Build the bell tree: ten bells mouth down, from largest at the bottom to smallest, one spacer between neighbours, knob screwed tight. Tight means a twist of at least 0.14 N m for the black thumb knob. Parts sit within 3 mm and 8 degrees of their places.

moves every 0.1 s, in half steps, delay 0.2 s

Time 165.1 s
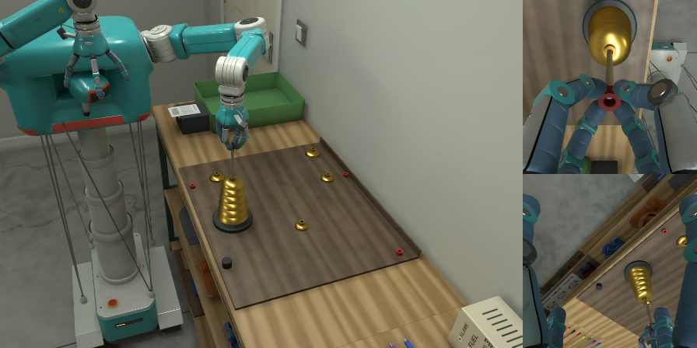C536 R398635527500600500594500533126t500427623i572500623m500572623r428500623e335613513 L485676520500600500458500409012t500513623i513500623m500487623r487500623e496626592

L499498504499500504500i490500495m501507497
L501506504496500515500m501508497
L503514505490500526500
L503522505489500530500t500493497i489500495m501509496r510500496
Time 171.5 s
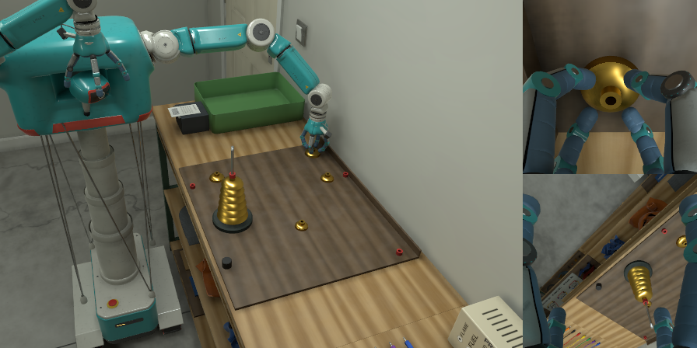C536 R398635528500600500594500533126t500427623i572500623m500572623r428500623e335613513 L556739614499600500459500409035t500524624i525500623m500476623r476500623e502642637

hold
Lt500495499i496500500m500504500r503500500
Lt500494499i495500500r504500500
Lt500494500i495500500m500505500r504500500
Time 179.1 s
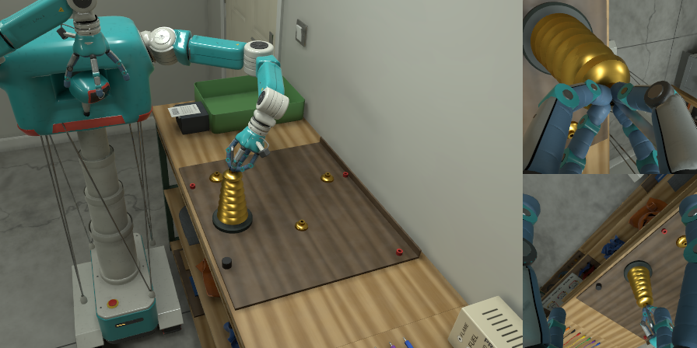C536 R398635528500600500594500533126t500427623i572500623m500572623r428500623e335613513 L487696521454587482467465412005t500510622i506500620m500491621r487500622e502648602

L496502501t500496498i496500498m500505498r506500497
L496500501t500499500i499500500m500501500r501500500
Lt500501500i501500500m500499500r499500500
Lt500503500i503500500m500497500r498500500
L496498501t500504500i504500500m500496500r497500500
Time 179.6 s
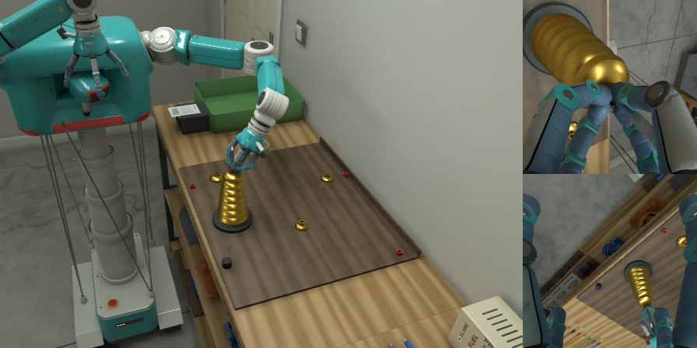C536 R398635528500600500594500533126t500427623i572500623m500572623r428500623e335613513 L488696521454587482467465412006t500510622i507500620m500491621r486500622e502648602

L499496502t500508500i509500501m500491501r492500500
L511490505t500511501i514500502m500487502r490500501
L524486511i512500502r494500501
L546484521501500498500t500505500i509500502r497500501
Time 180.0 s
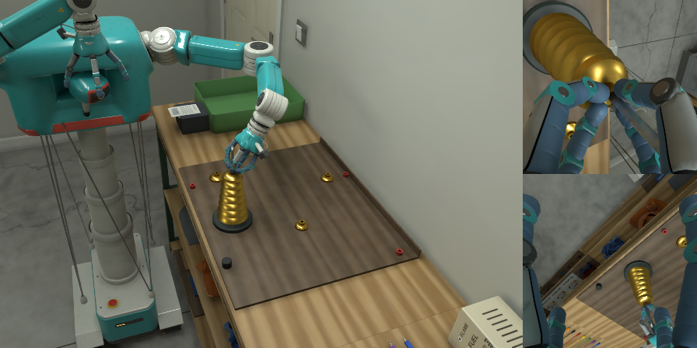C536 R398635528500600500594500533126t500427623i572500623m500572623r428500623e335613513 L487697521454587483467465412015t500515623i511500621m500487621r483500622e502648602

L568484530501500496500
L584482534502500494500r499500500
L592480536503500490500m500499500
L592480541504500487500
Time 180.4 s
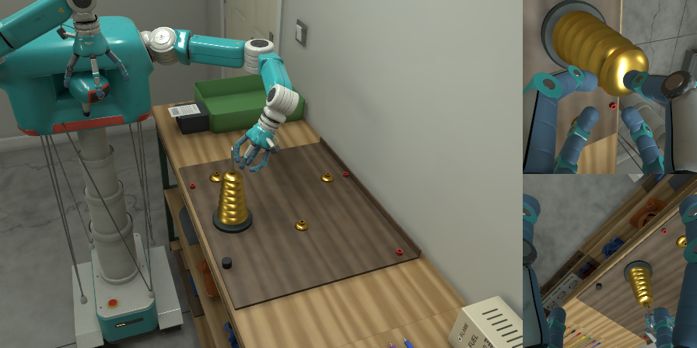C536 R398635528500600500594500533126t500427623i572500623m500572623r428500623e335613513 L497694524455588483466466412034t500524623i523500623m500477623r476500623e503647604

L581488544506500487500
L529510550506500487500
L471530552506500485500
L429540544506500485500
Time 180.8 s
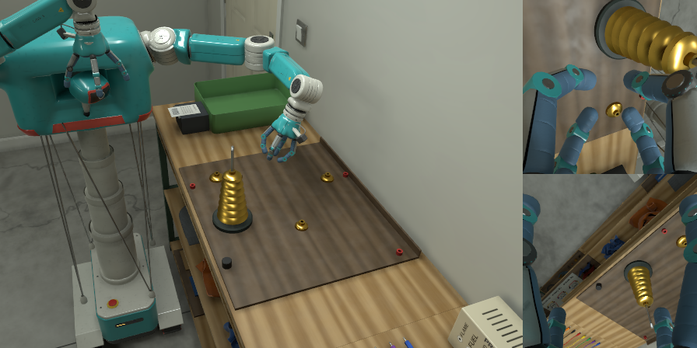C536 R398635528500600500594500533126t500427623i572500623m500572623r428500623e335613513 L516692533463592486464472411035t500524623i524500623m500476623r476500623e503645605

L412538533504500485500
L407540528504500485500
L407542528506500485500e499486525
L406542530506500487500
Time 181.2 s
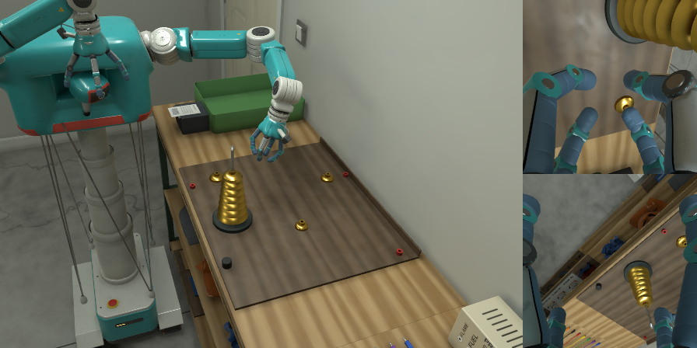C536 R398635528500600500594500533126t500427623i572500623m500572623r428500623e335613513 L505700542473596490461480410035t500524623i524500623m500476623r476500623e504642618

L406538530506500487500
L406540531506500487500
L408540530504500487500
L408542530506500487500
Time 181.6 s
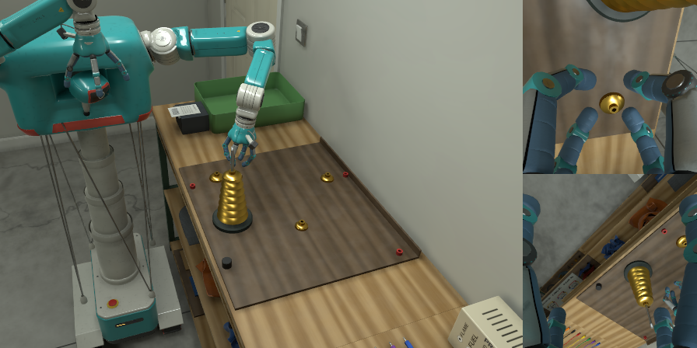C536 R398635528500600500594500533126t500427623i572500623m500572623r428500623e335613513 L485710548484599494460488409035t500524623i524500623m500476623r476500623e504641621

L409544528506500487500
L414548525503500488500
L423550524503500490500
L439550518
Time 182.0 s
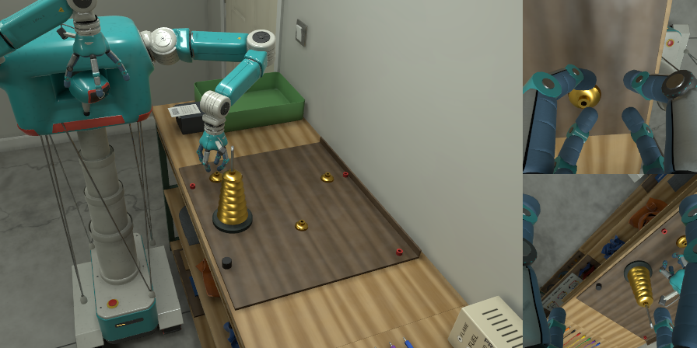C536 R398635528500600500594500533126t500427623i572500623m500572623r428500623e335613513 L465720554494600498458496409035t500524623i524500623m500476623r476500623e504647616

L455546512503500497500
L474538509
L490528507
L497514503
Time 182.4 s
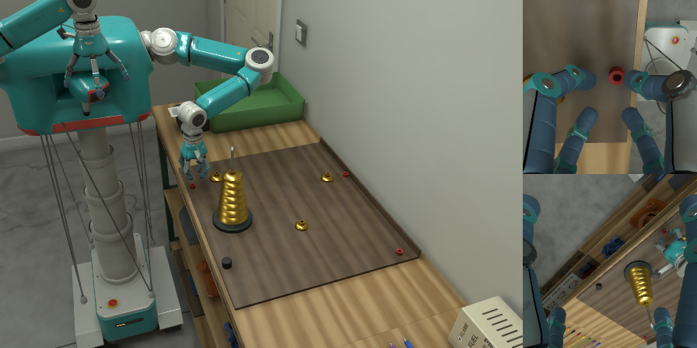C536 R398635528500600500594500533126t500427623i572500623m500572623r428500623e335613513 L452731558499600500458500409035t500524623i524500623m500476623r476500623e502658607

hold
hold
hold
L498514501e499504496
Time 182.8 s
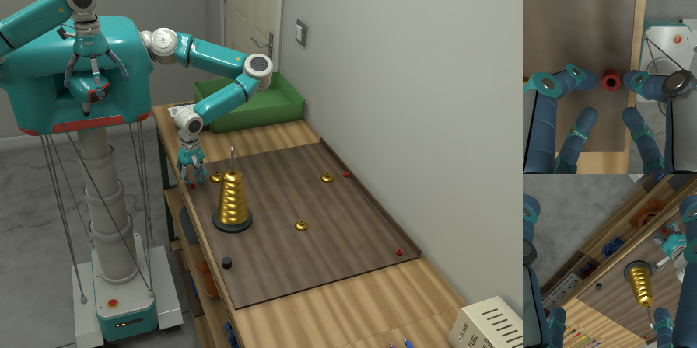C536 R398635528500600500594500533126t500427623i572500623m500572623r428500623e335613513 L451736559500600500458500409035t500524623i524500623m500476623r476500623e502662606

L498530501
L498530499
L499520502
hold
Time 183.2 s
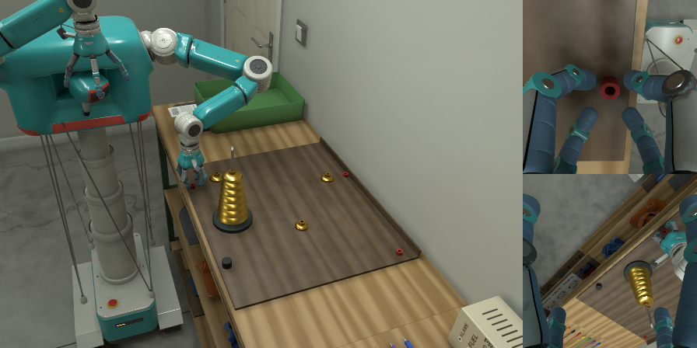C536 R398635528500600500594500533126t500427623i572500623m500572623r428500623e335613513 L450740559500600500458500409035t500524623i524500623m500476623r476500623e501663605

hold
L500496500
hold
hold
hold
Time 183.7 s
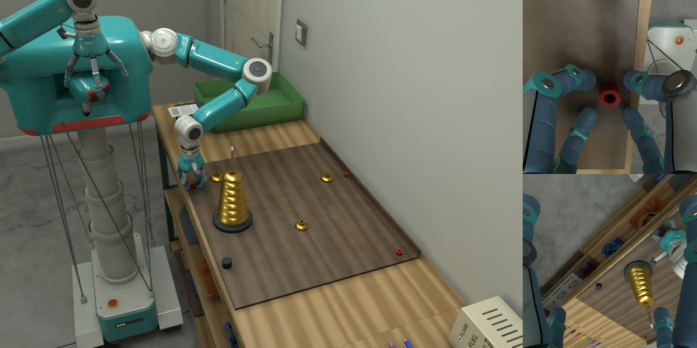C536 R398635528500600500594500533126t500427623i572500623m500572623r428500623e335613513 L450742559500600500458500409035t500524623i524500623m500476623r476500623e501665605

L499498502t500496500i495500500m500504500r505500500
hold
Lt500496500i495500500m500504500r505500500
Lt500496500i495500500m500505500r505500500
L499498502t500496500i495500500r505500500
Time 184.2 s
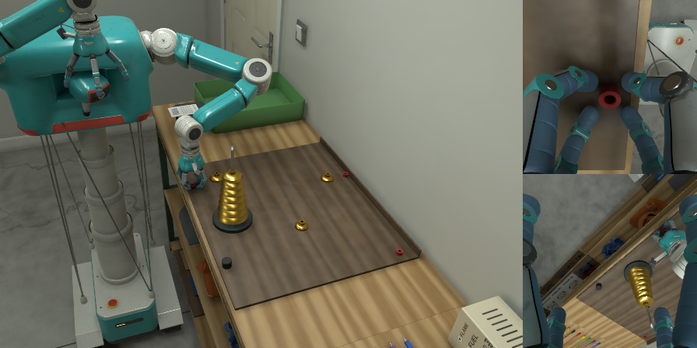C536 R398635528500600500594500533126t500427623i572500623m500572623r428500623e335613513 L450742559500600500458500409030t500521623i521500623m500478623r478500623e501665605

Lt500496500i494500500m500505500r505500500
Lt500496500i494500500m500505500r505500500
L500500500t500496500i494500500m500505500r505500500
Lt500496500m500505500r503500500
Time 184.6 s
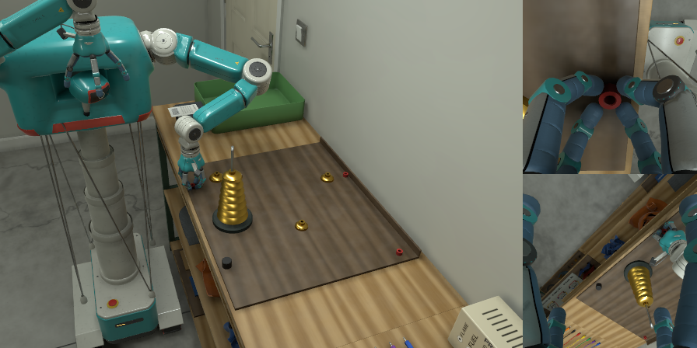C536 R398635528500600500594500533126t500427623i572500623m500572623r428500623e335613513 L450742559500600500458500409020t500517623i516500623m500483623r484500623e501665605

Lt500499500i499500499m500503500r500500499
L499496502t500497498i493500496m500505497r507500496
L499492502t500494496i488500493m500510494r512500493
L499480502t500491495i485500492m500513492r516500492
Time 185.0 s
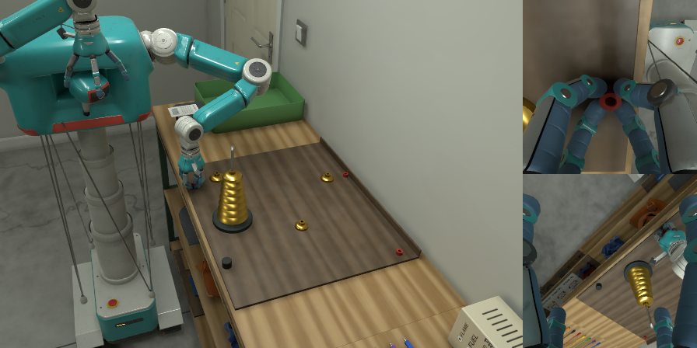C536 R398635528500600500594500533126t500427623i572500623m500572623r428500623e335613513 L450743558500600500458500409014t500514623i513500624m500486624r485500624e501665605

L501464498m500512493r515500493
L506444493m500512494
L512426487r514500493
L521414479
